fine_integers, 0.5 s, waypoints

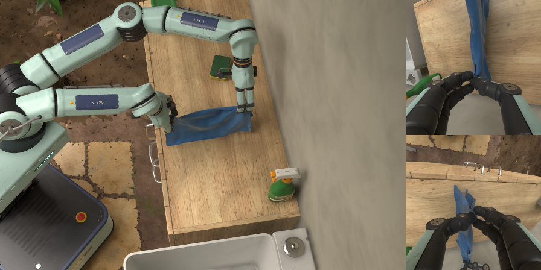R 437 491 974, 1 38 -92, -71 65 27, 0, tips 0 -6 173, 15 9 176, -15 9 176. L 609 669 976, 26 -25 -93, -66 66 -36, 0, tips 0 7 173, 15 -9 176, -15 -9 176. Camera 1002 -119 2509, -25 36 -90, 81 59 1
43719,49128,97360,-11255,27135,5374,0,0,-595,17299,1517,893,17621,-1517,867,17609,60914,66906,97579,-11345,27261,-5038,0,0,658,17269,1517,-929,17625,-1517,-931,17607

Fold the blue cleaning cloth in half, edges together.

39437,53342,100947,-11177,26957,5848,0,0,1404,16172,1517,-985,16710,-1517,-886,16793,56857,70975,100898,-11265,27101,-5456,0,0,-1318,16163,1517,832,16791,-1517,843,16756
